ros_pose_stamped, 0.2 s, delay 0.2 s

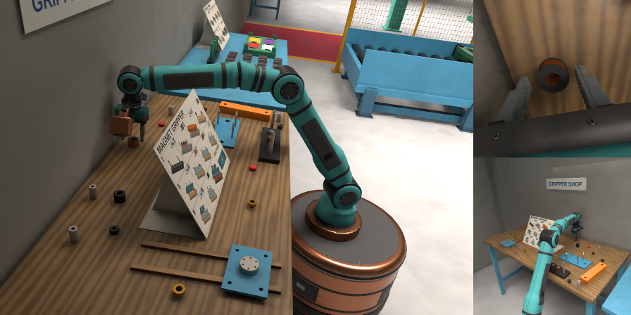R 960 102 33, 0 0 -100, -100 8 0, 60. Base. Camera 700 1367 745, -9 -85 -52, -99 4 11
pose: {position: {x: 0.9605, y: 0.1018, z: 0.0334}, orientation: {x: 0.678, y: -0.735, z: 0.002, w: 0.001}}
gripper: {position: 0.0597}
base: {forward: 0.0000, left: 0.0000, turn_left: 0.000}

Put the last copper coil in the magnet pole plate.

pose: {position: {x: 0.9599, y: 0.1012, z: 0.0185}, orientation: {x: 0.678, y: -0.735, z: 0.002, w: 0.001}}
base: {forward: 0.0002, left: 0.0000, turn_left: 0.000}
